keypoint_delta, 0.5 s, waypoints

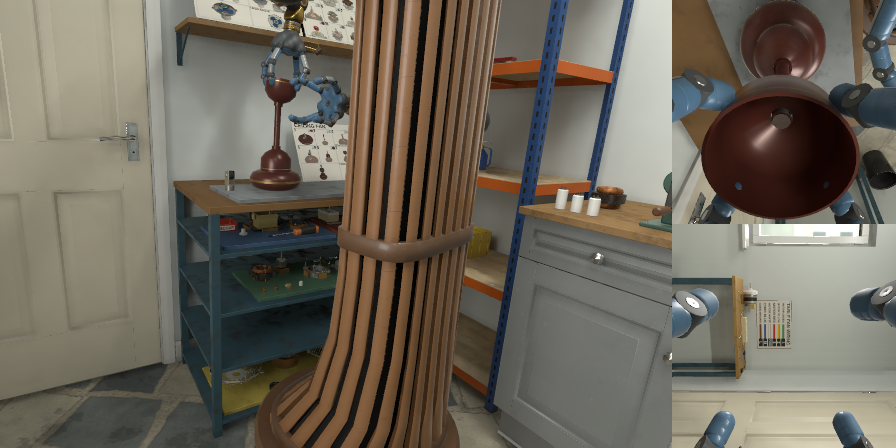R -104 -65 1396, -69 0 -73, -51 -71 48, 140, tips 0 -80 179, 80 0 179, 0 80 179, -80 0 179. L -200 -125 1562, -14 99 -5, 90 11 -42, 108, tips 0 61 179, 64 0 179, 0 -67 179, -64 0 179. Base. Camera 1123, 1 24 97, 100 -6 0

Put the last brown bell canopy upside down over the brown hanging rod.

R499500500499497502503503497t500500500i500500500m500500500r500500500 L496506498491498510517505497t500492498i487498498m501513499r513499498 B500500500
